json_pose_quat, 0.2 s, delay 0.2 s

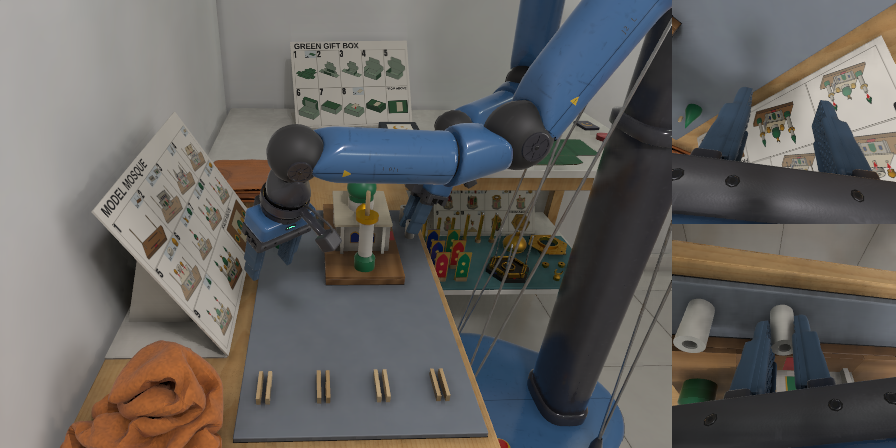R 346 -3 39, 32 12 -94, -34 94 0, 20. L 628 259 125, 22 -26 -94, 76 64 0, 54. Base. Camera 556 904 574, -4 -86 -51, -100 4 2
{"right": {"position": [0.346, -0.003, 0.039], "rotation": [0.172, -0.172, 0.970, 0.030], "gripper": 0.020}, "left": {"position": [0.628, 0.259, 0.125], "rotation": [0.157, 0.415, 0.893, -0.075], "gripper": 0.054}, "base": [0.000, 0.000, 0.000]}

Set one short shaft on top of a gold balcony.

{"right": {"position": [0.346, -0.002, 0.053], "gripper": 0.000}}
